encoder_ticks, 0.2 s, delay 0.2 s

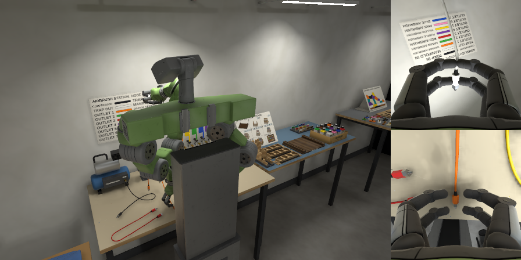R joints -40 -48 71 69 143 112 -91, 302 -16 34, 2 0 -100, 9 -100 0, 25, tips 19 -20 131, 18 21 130, -18 20 131, -18 -20 130. L joints -53 31 54 88 -16 -143 -48, 496 16 642, 86 34 -38, -21 92 34, 0, tips 19 8 131, 18 -6 131, -18 -11 129, -18 11 129. Torso joints 836. Base. Camera -754 381 982, 81 -43 -39, -48 -88 -3
1592,1506,2855,2835,3675,3317,1007,25,19,-20,131,18,21,130,-18,20,131,-18,-20,130,1443,2405,2661,3045,1868,418,1504,0,19,8,131,18,-6,131,-18,-11,129,-18,11,129,836,0,0,2048

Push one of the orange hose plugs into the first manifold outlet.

1601,1563,2794,2790,3707,3260,1038,21,19,-15,131,18,18,130,-18,17,131,-18,-17,130,1442,2405,2661,3045,1867,418,1504,0,19,-10,116,18,21,108,-18,13,112,-18,-14,112,836,0,0,2048
